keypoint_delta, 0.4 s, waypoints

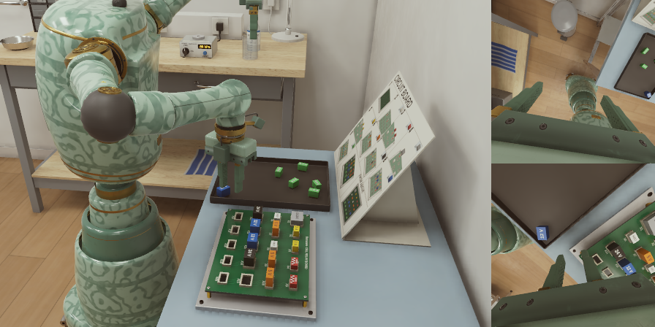R -32 571 946, 0 100 -1, 83 -1 -56, 32. L 27 337 1475, 0 100 0, -4 0 -100, 110. Base. Camera 654, 0 48 88, 100 0 0

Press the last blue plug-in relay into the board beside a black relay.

R481522566507500511492501493 L500500500 B500500500
